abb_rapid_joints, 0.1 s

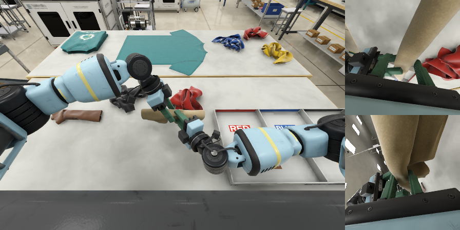R joints 89 34 -110 124 -31 -67 17, 479 -20 945, 86 49 -15, -17 0 -98, 27. L joints 98 24 -80 89 99 -73 -27, 487 5 954, -16 -46 -87, 98 0 -17, 57. Torso joints 452. Base. Head 0 52. Camera 162 0 1360, 62 0 -79, 0 -100 0
T_ROB_R: MoveAbsJ [89.5,33.9,-110.4,124.1,-30.8,-67.3,17.4], vmax, fine, tool0;
T_ROB_R: g_MoveTo 27.2;
T_ROB_L: MoveAbsJ [97.6,24.5,-80.2,89.4,98.9,-73.5,-26.6], vmax, fine, tool0;
T_ROB_L: g_MoveTo 57.2;
Set_torso [452.1];
Set_base [0.0,0.0,0.0];
Set_head [0.0,52.0];

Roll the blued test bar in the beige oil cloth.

T_ROB_R: MoveAbsJ [89.3,33.9,-110.3,124.1,-31.3,-67.4,17.6], vmax, fine, tool0;
T_ROB_R: g_MoveTo 17.4;
T_ROB_L: MoveAbsJ [97.1,24.3,-80.5,89.5,98.4,-73.0,-26.4], vmax, fine, tool0;
Set_head [-0.1,52.0];
